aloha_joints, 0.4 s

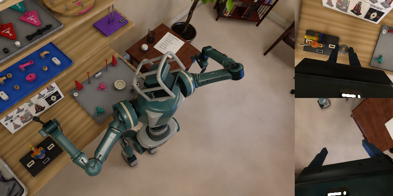R joints 44 137 -68 126 111 -62 90, 169 -518 226, 0 0 -100, 99 -17 0, 110. L joints 114 126 -94 112 -98 86 1, 248 606 245, 39 10 -91, 27 -96 1, 30. Torso joints 372. Base. Camera -331 508 1553, 31 -36 -88, -54 -83 15
[1.997, 2.202, -1.645, 1.951, -1.706, 1.499, 0.012, 0.28, 0.761, 2.395, -1.183, 2.198, 1.939, -1.080, 1.571, 1.00, 0.372, 0.000, 0.000, 0.000]

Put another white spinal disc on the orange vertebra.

[1.998, 2.163, -1.585, 1.549, -1.674, 1.508, -0.369, 0.00, 0.761, 2.395, -1.182, 2.198, 1.938, -1.080, 1.571, 1.00, 0.373, 0.000, 0.000, 0.000]
